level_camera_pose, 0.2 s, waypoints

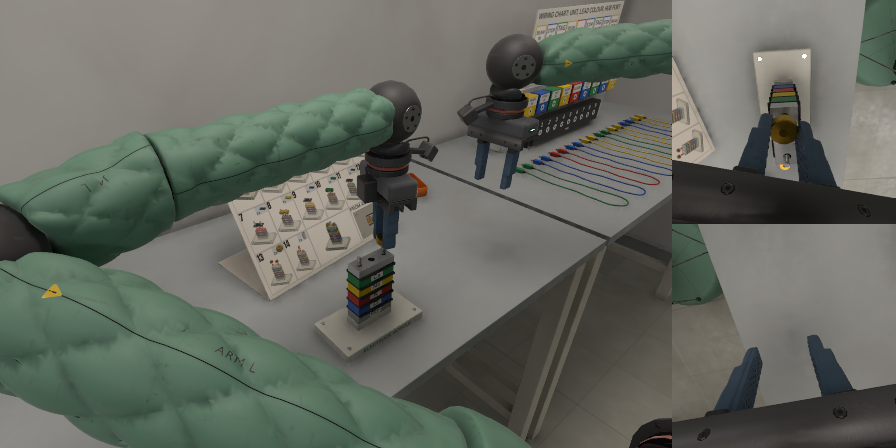R 295 341 749, 0 100 0, -61 0 79, 46. L 75 380 605, 0 100 0, 35 0 -94, 24. Camera 561, -1 51 86, 100 2 0
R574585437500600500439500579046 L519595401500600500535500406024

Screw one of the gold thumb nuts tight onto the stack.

L519597401500600500541500409000
